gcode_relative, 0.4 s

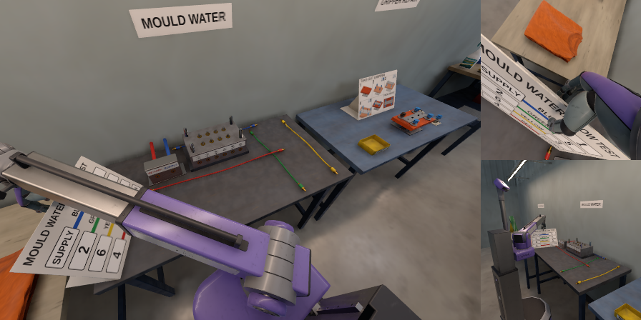R 629 449 241, -23 -45 -86, 36 79 -50, 50, tips 15 15 122, 23 81 123, 6 80 123, -9 33 84, -18 32 71. Base. Camera 19 126 808, 53 -40 -75, -60 -80 0

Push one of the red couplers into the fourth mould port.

G91 G1 X10.7 Y26.1 Z44.6 A0.0 B0.0 C0.0 S50.2
M100 (ring) -0.1 -2.3 -6.3
